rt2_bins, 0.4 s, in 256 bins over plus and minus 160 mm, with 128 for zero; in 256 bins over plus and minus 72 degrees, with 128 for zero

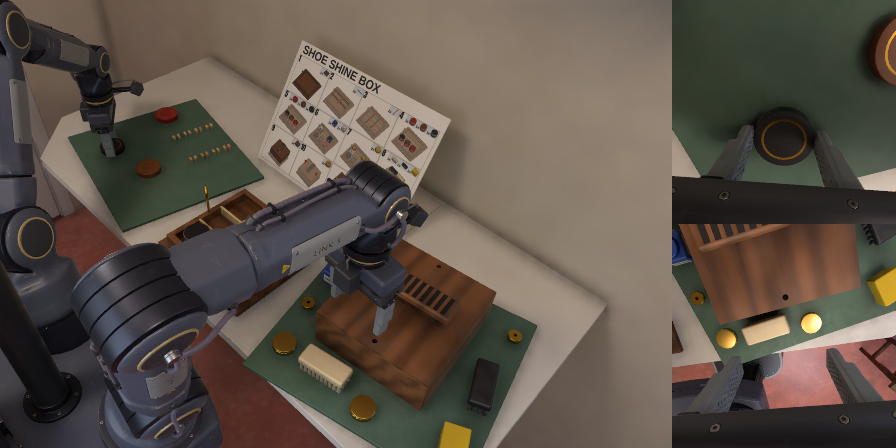R 332 -332 1124, 0 0 -100, -10 -100 0, 80. L 412 500 927, 0 0 -100, -60 -80 0, 58. Base. Camera -108 -627 1825, 55 44 -71, 66 -75 5

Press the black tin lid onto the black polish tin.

0 128 128 128 128 128 128 70 123 97 163 128 128 128 144 128 128 128
